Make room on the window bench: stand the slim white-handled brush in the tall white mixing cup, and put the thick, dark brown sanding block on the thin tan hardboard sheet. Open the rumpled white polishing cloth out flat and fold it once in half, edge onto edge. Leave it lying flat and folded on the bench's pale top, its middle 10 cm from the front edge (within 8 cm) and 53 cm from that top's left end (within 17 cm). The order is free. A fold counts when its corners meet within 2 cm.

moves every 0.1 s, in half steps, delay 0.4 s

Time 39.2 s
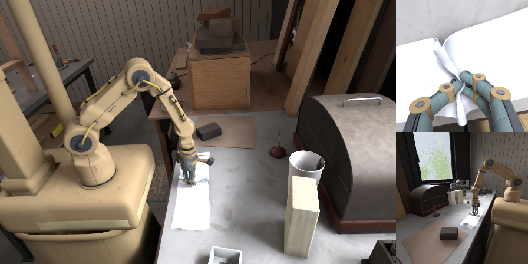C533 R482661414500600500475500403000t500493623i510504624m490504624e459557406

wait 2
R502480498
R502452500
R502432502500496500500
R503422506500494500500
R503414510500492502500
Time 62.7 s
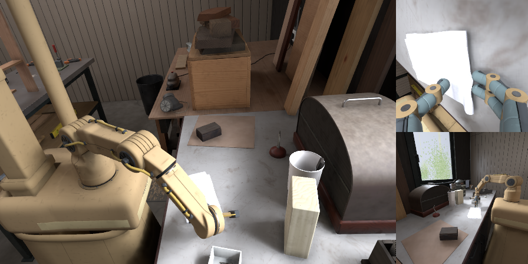C533 R492659374492574567509567426026t500478622i510519623m490518623e462585360

R505458487492498501500i500500501m500499500
R503454506486494501500i500498500
R502458522482494502500
R502466536480494502500
R503476550476490502500
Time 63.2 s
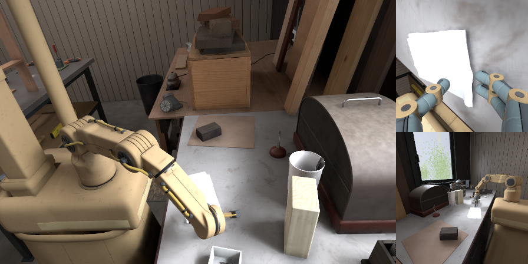C533 R493656371492575566509566426030t500478623i510523623m490523623e461583359

R504486558472488503500
R505496564468490501500
R505504566468490501500
R505506566468490503500
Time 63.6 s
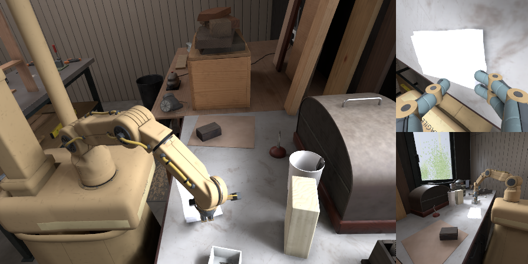C533 R493647375489583555512556418029t500478623i510521623m490521623e461570366

R505508566468490503500
R507508566470490501500
R505508564470488501500
R503510564470490503500
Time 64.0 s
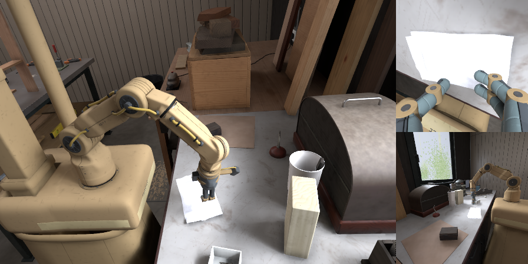C533 R494646389483593532518535408028t500478623i510521623m490521623e462561381

R505512566470490503500
R503520564476492500500
R498528561484494500500
R495532549492498501500
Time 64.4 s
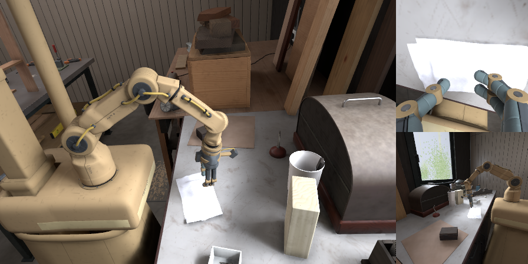C533 R495648405479598502527508404028t500478623i510521623m490521623e464563400

R494530535498500500500
R496518519
hold
hold
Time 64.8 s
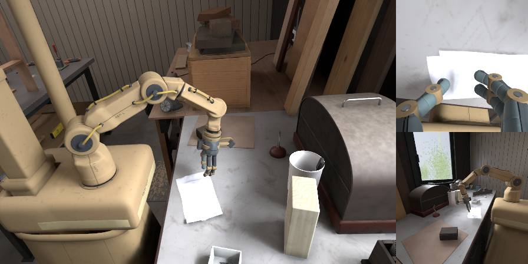C533 R495653419478596484532492406028t500478623i510521623m490521623e465572412

hold
hold
R502510498
R502522496
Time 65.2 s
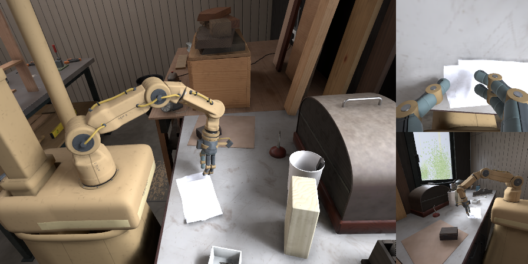C533 R495656423478596484532491406028t500478623i510521623m490521623e465574414

R502524496
R502520498
R500512498
hold
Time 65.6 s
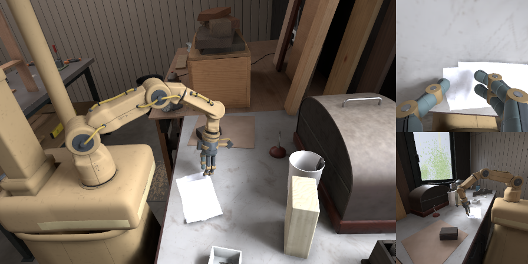C533 R495659423478596484532492406028t500478623i510521623m490521623e466576414

hold
R500504500t500505500i500494500m500494500
R498504502
R498504504m500494500
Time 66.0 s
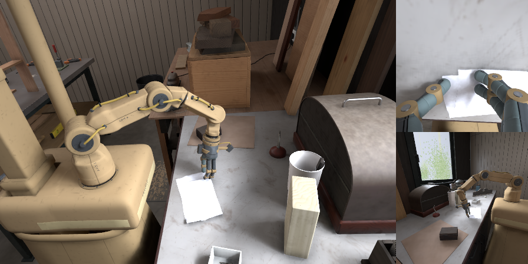C533 R495661423478596484532492406028t500479622i510521623m490521623e466577414

R499504506t500506498i500495498m500495498
Rt500517493i500486495m500487495
Rt500524487i500479491m500481491
Rt500517491i500485494m500486494
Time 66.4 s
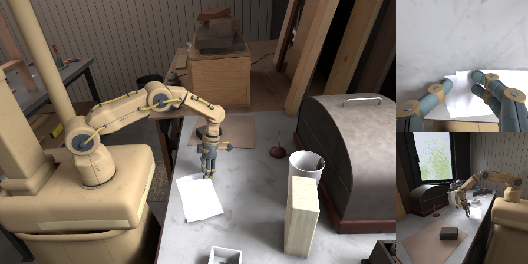C533 R495661424478596484532492406020t500482622i510517623m490517623e466577414

Rt500505499i500494499m500495499
Rt500497503i500501502m500500502
Rt500492505i500505503m500504503
Rt500493504
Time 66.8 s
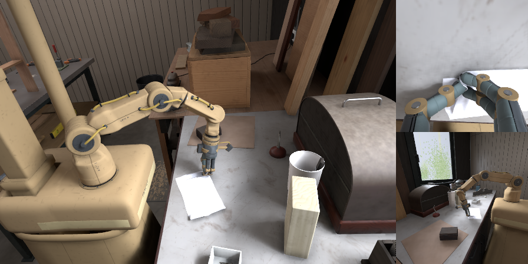C533 R495662425478596484532492406000t500498616i510504619m490505619e466578415

R498500496t500496503i500503502
Rm500501501
R500500498
hold
hold
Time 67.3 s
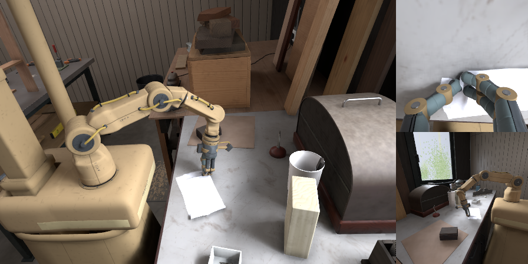C533 R494662425478596484532492406001t500492620i510506621m490508622e466578415

R500498498t500499500i500502501
R500494500t500496501i500506502m500504501
R497494506t500492501i500508501m500507501
R495496513t500492501i500508501m500508501
R494498517
R492500521m500503500
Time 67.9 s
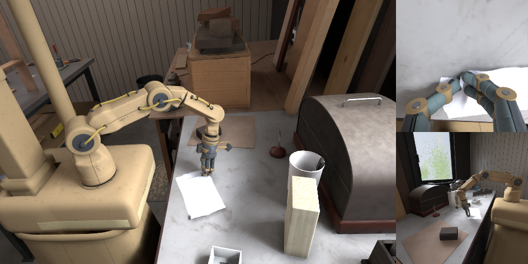C533 R494661425478596484532492406002t500491621i510507622m490508623e466577415

R491498525
R491492525
R491478525502500500500
R492462523504500498500
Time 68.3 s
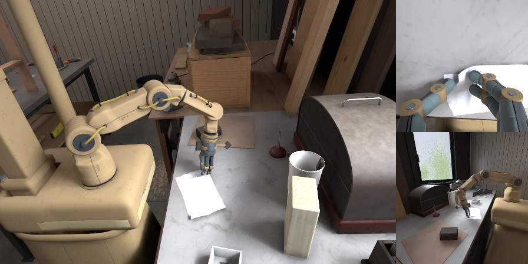C533 R493661428478596484532491406018t500483622i510515623m490516624e465577417

R498450518507500493500
R505444514511500487500
R511444511514498482500
R513446509516498480500
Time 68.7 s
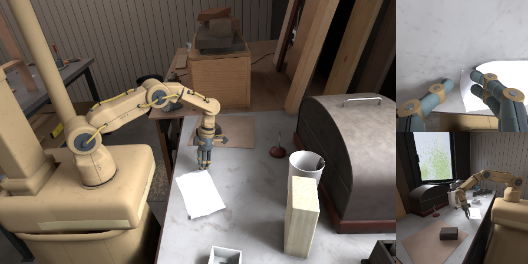C533 R491658434479596484532492406020t500482622i510516623m490517623e463576419

R513450505514500482500
R510458503510500485500
R506476501507500491500
R502492500
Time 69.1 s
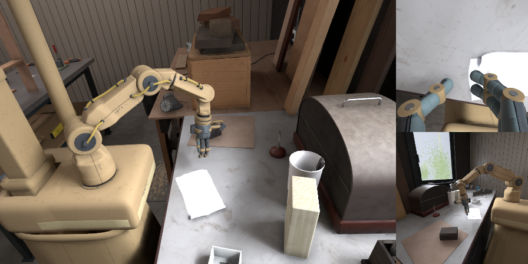C533 R493645438491599493533497406020t500482622i510516623m490517623e457561417

hold
hold
R501510490498512500500t500498500i500502500m500502500
R500518482496528500500t500492500i500508500m500507500
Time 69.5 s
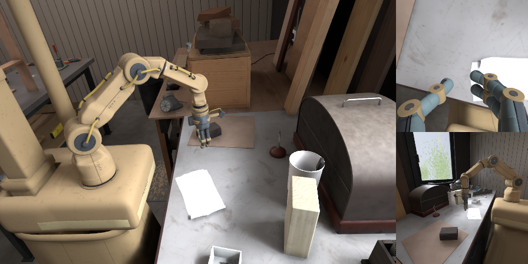C533 R495638439500600500532500405020t500482622i510516623m490517623e454556415

R500526476494540501500i500508500m500508500
R501532470492550501500
R501534468492554501500
R501534468492556501500
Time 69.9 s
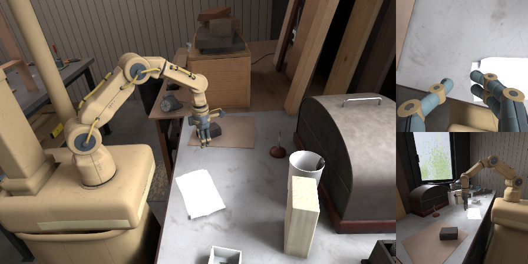C533 R495638438500600500529500404020t500482622i510516623m490517623e454556415

R501534468490554501500
R501532472492550501500
R502526476494540499500
R500518482496528498500
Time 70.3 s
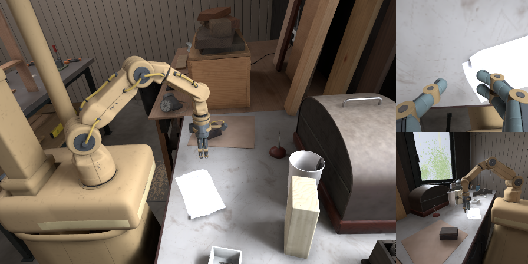C533 R495645433498600495493495400035t500475623i510524624m490524624e457558414

R499508490498516500500
R500502496
hold
hold
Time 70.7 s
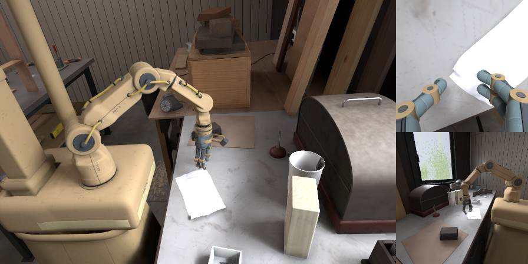C533 R495652426495599490457489411036t500475623i510524624m490525624e460563414

R500514502
R501530506
R501532506
R500528502500500500500
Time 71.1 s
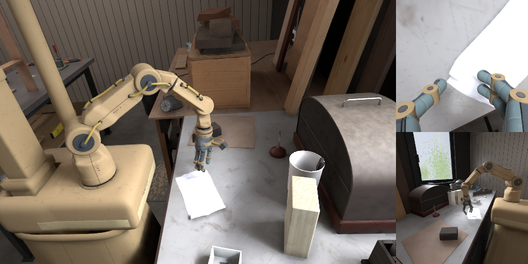C533 R495653425494599490450488414036t500475623i510524624m490525624e461563413

R500518498
R498506496
R497500492
R497500490
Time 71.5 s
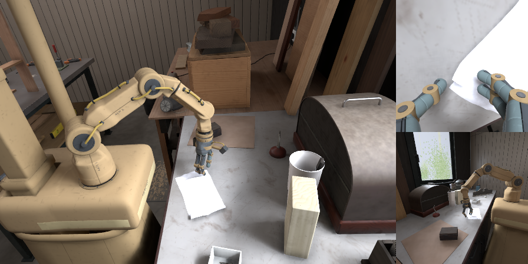C533 R495659427494599489451488414036t500475623i510524624m490525624e462567415

hold
hold
hold
Rt500506500i500494500m500494500
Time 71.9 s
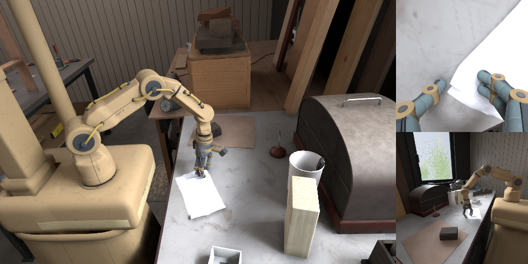C533 R494661426494599489451488414036t500475623i510524624m490525624e462568415

hold
Rt500506500i500494500m500494500
Rt500506500i500494500m500494500
Rt500506500i500494500m500494500
Rt500506500i500494500m500494500
Rt500506500i500494500m500494500
